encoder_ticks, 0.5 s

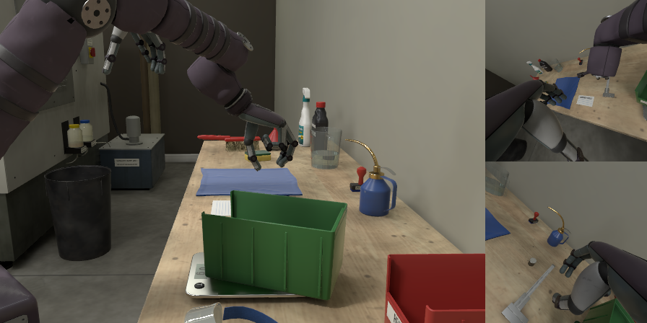R joints 5 26 9 83 113 -45 -114, 702 -265 173, 13 -5 -99, 84 -53 14, 39, tips 15 15 140, 24 69 141, 7 69 140, -9 32 70, -22 32 63. L joints -23 18 28 79 131 -76 -130, 486 -65 387, 0 0 -100, -100 0 0, 114, tips 15 24 137, 21 -109 141, 4 -109 141, -13 -110 136, -28 -111 118. Torso joints 535. Camera -44 -901 411, 70 68 -23, 69 -72 0
2103,2344,2155,2997,3336,1532,756,39,15,15,140,24,69,141,7,69,140,-9,32,70,-22,32,63,1789,2249,2363,2943,3537,1178,567,114,15,24,137,21,-109,141,4,-109,141,-13,-110,136,-28,-111,118,535

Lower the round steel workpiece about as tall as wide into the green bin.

2128,2556,2187,2728,3326,1627,582,39,15,15,140,24,69,140,7,69,140,-9,32,71,-22,31,62,1788,2248,2363,2942,3538,1177,567,114,15,24,137,21,-109,141,4,-109,141,-13,-110,136,-28,-111,118,535
